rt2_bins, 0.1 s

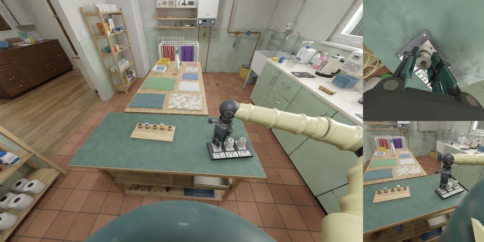R 582 -181 84, 1 0 -100, 70 -71 0, 31. Camera 134 4 644, 73 5 -68, 6 -100 0

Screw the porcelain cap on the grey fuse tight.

0 129 128 128 128 129 99 197
